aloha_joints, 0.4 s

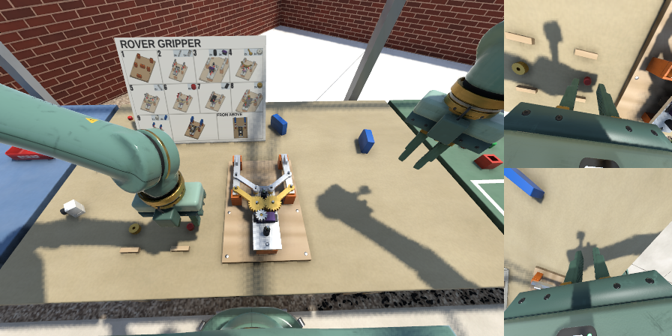R joints 131 72 -108 120 -116 115 -122, 423 -340 151, 0 0 -100, -76 -65 0, 19. L joints 124 36 -121 137 111 -77 118, 347 141 40, 0 0 -100, 0 -100 0, 34. Torso joints 245. Base. Camera 182 -2 432, 62 -1 -78, -2 -100 0
[2.168, 0.626, -2.115, 2.396, 1.944, -1.337, 2.063, 0.31, 2.282, 1.260, -1.884, 2.093, -2.025, 2.010, -2.127, 0.17, 0.245, 0.000, 0.000, 0.000]

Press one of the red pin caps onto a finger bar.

[2.149, 0.625, -2.124, 2.394, 1.915, -1.332, 2.069, 0.31, 2.281, 1.259, -1.884, 2.092, -2.025, 2.010, -2.127, 0.17, 0.245, 0.000, 0.000, 0.000]
